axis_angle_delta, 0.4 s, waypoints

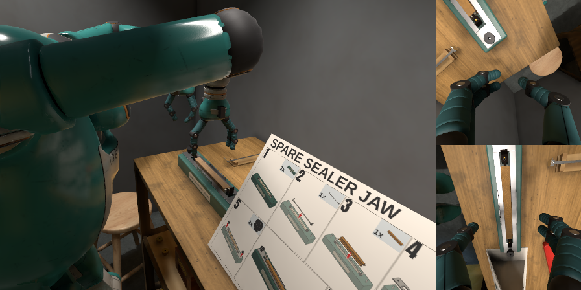R 413 63 151, 0 -1 -100, 98 18 0, 104, tips 0 -61 146, 12 59 147, -12 59 147. L 370 304 160, 0 0 -100, -88 47 0, 29, tips 0 25 144, 12 -21 145, -12 -21 145. Base. Camera 185 -606 486, 31 85 -42, 95 -32 5

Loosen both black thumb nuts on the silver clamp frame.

right position: 0.1 0.4 -10.9; rotation: 0.89 -0.37 0.28 0.2; thumb: 0.0 0.0 0.0; index: 0.0 0.0 0.0; middle: 0.0 0.0 0.0
left position: 0.0 0.0 -0.1; rotation: 0.07 0.79 0.61 0.1; gripper: 4.0; thumb: 0.0 0.4 0.1; index: 0.0 -0.7 0.1; middle: 0.0 -0.7 0.1
base: 0.0 0.0 0.0
